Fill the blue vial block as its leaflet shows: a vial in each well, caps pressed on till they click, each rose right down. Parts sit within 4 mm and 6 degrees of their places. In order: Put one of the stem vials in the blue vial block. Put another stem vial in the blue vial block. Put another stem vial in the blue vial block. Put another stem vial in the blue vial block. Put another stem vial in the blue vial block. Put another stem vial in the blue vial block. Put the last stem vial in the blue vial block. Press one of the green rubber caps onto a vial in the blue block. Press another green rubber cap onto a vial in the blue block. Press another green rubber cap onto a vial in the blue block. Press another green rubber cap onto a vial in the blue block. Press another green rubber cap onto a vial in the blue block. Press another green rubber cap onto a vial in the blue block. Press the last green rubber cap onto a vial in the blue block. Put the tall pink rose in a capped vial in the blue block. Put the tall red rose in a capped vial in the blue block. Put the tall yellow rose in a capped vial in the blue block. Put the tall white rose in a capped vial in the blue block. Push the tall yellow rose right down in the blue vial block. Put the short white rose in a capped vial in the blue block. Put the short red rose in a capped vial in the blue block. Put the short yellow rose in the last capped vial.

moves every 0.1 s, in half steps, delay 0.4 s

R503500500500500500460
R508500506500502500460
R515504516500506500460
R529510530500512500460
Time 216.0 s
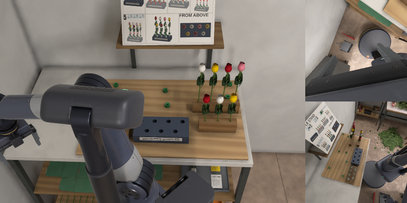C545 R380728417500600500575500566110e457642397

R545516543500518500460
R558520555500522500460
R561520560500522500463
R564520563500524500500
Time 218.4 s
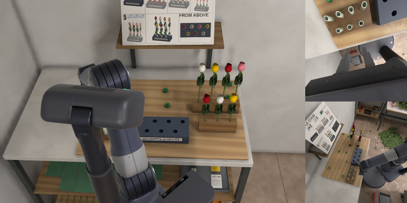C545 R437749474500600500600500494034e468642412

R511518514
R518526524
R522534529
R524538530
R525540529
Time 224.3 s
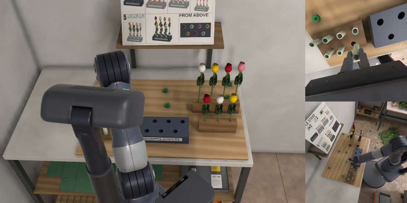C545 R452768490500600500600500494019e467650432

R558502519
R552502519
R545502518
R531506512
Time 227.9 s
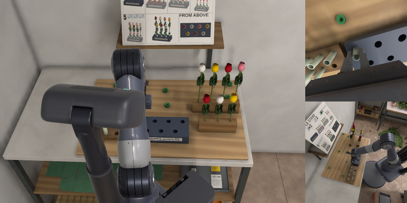C545 R475782500500600500600500494019e477658447

R501508499500500500515
hold
hold
hold
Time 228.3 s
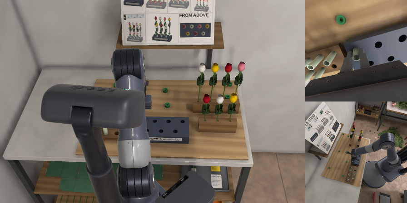C545 R475782501500600500600500494019e477658447

hold
hold
R499494499
R499486499
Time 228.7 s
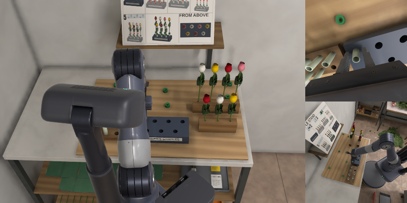C545 R476783500500600500600500494034e477659448

R500472497
R500458497
R499456499
R500468500
R500480500
hold
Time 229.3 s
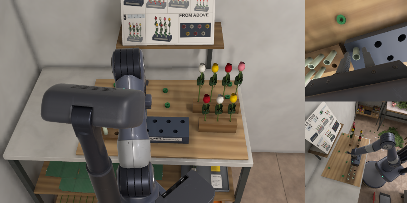C545 R475780500500600500600500494034e477657445

R500498500
hold
hold
R492498497
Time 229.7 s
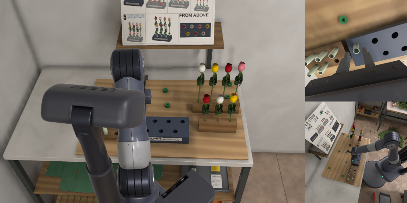C545 R475773500500600500600500494034e477654441

R477498494
R458498488
R442498486
R432498482
R431500480
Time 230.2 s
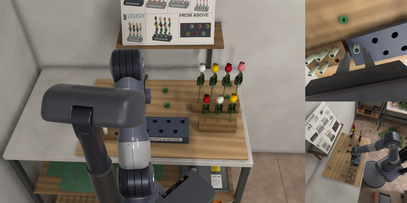C545 R475773500500600500600500494034e477654441

R430498479
R428498480
R430498479
R431500480
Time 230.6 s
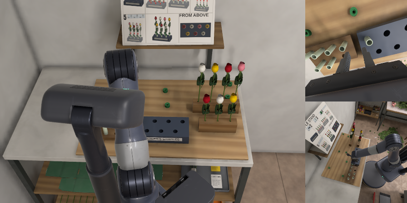C545 R463772497500600500600500494034e471653439

R437508481
R448518484
R466536488
R483550494
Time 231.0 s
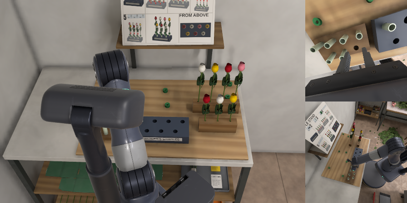C545 R447772493501600500600500494034e464653437

R496544496
R500528497
R501514499
hold
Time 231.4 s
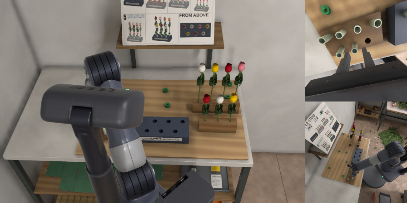C545 R436777489501600500600500494034e458655438

hold
R501498499500500500494
hold
R501500499500500500494
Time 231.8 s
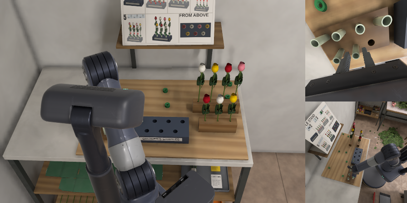C545 R435784488500600500600500494034e456658442

R501500499500500500494
R501500499500500500494
R500498500500500500494
R500498500500500500494
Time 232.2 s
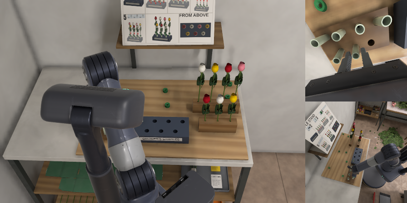C545 R435784488500600500600500494025e456658442

hold
R501500499500500500494
hold
hold
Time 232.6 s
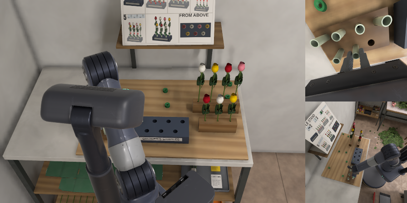C545 R435784489500600500600500494019e456658442

hold
R501488499
R501472499
R504450499
R503432500
R501418499
R503418500
R514428503
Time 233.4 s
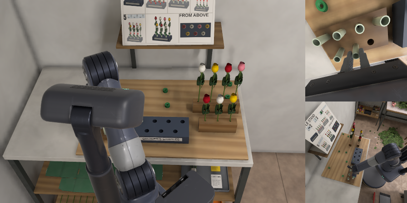C545 R435781488500600500600500494019e457657440

R530446505
R551468509
R571486513
R579498513
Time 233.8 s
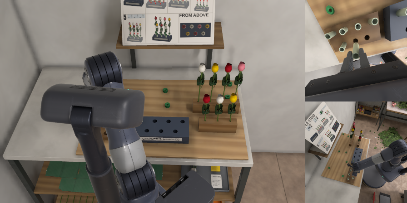C545 R435765488500600500600500494019e461650431

R582500513
R582502513
R583500511
R585500513
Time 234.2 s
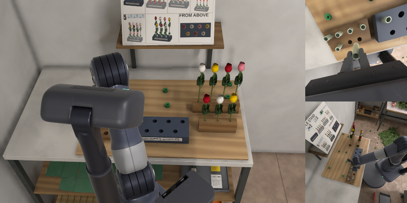C545 R446757491500600500600500494019e467647427

R583498514
R583500514
R583500514
R573508513
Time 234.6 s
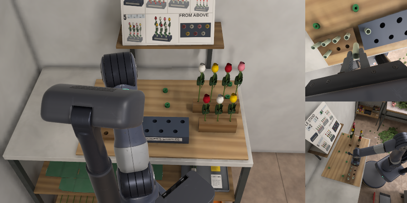C545 R464757494500600500600500494019e473647428

R564520508
R541540505
R518552502
R507548499
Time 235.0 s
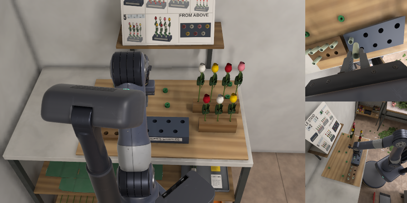C545 R482757498500600500600500494019e480648430

R503532497
R500514497
R499504499
hold
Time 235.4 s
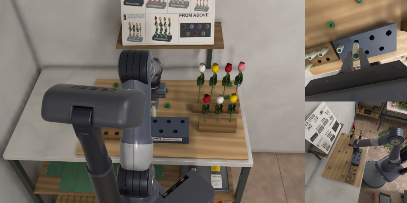C545 R492765499500600500600500494019e484651436

hold
R499502499
R497506497
R496508499
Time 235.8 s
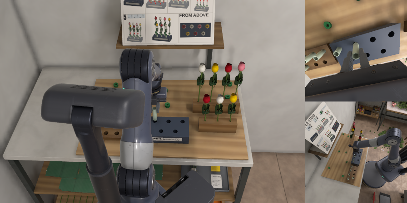C545 R492770499500600500600500494019e484653438

R496508499
hold
hold
hold
R501500499
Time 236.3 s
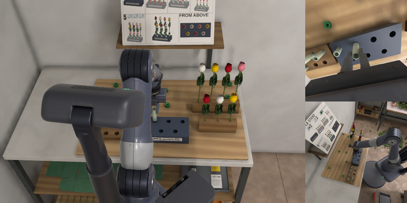C545 R491771499500600500600500494019e484653439

R503502497
R503504497
R501506499
R500508500
R500510500
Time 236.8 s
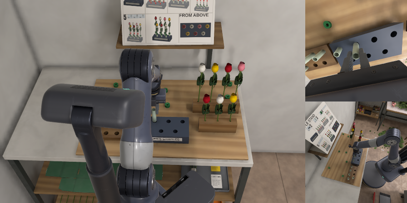C545 R491772499500600500600500494019e484653439

R500516500
R499520499
R499522499
R499522499
